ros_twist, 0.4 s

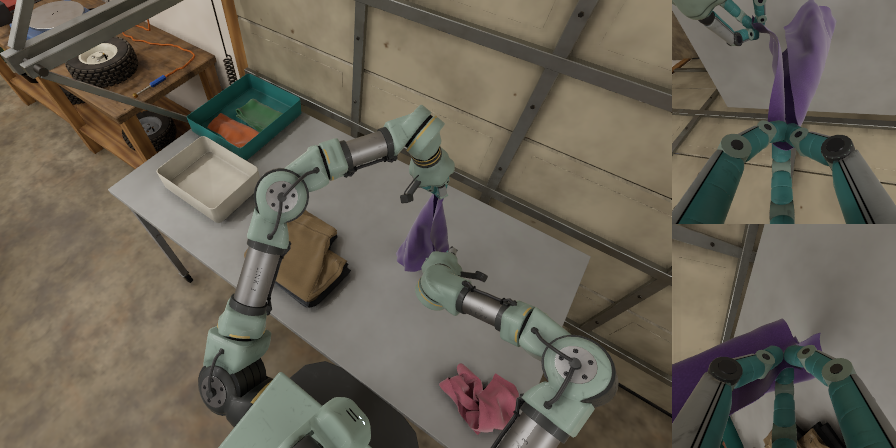R 601 29 1065, 71 14 -69, -70 11 -70, 1, tips 0 -10 148, 8 4 149, -5 3 149. L 643 115 1257, 35 -21 -91, -37 86 -34, 0, tips 0 7 148, 7 1 148, -6 -7 149. Base. Camera 41 -38 1959, 44 34 -83, 60 -80 0

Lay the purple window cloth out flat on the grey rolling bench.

right_twist: {linear: {x: 0.066, y: -0.072, z: 0.050}, angular: {x: -0.40, y: 0.05, z: 0.46}}
right_gripper: {position: 0.000}
right_thumb: {thumb_x: 0.000, thumb_y: 0.000, thumb_z: 0.000}
right_index: {index_x: 0.000, index_y: 0.000, index_z: 0.000}
right_middle: {middle_x: 0.000, middle_y: 0.000, middle_z: 0.000}
left_twist: {linear: {x: 0.049, y: 0.043, z: -0.018}, angular: {x: -0.06, y: -0.12, z: -0.16}}
left_gripper: {position: 0.002}
left_thumb: {thumb_x: 0.000, thumb_y: 0.000, thumb_z: 0.000}
left_index: {index_x: 0.000, index_y: 0.000, index_z: 0.000}
left_middle: {middle_x: 0.000, middle_y: 0.000, middle_z: 0.000}
cmd_vel: {linear: {x: 0.000, y: 0.000}, angular: {z: 0.000}}
